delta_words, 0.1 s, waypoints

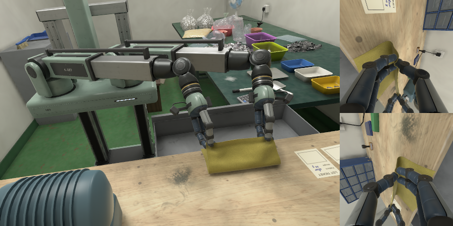R 79 399 439, 23 61 -76, -18 79 58, 0, tips 0 -3 145, 12 9 146, -12 8 146. L 243 396 446, -12 60 -79, -8 -80 -60, 0, tips 0 5 147, 12 -7 148, -12 -5 148. Camera 1369, -5 55 83, 100 9 0

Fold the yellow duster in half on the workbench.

R down 27 away 24 tipaway 5 tipleft 1t500505498i500496499m500496499 L down 27 away 23 tipaway 6 tipright 1t500491496i500507497m500508496
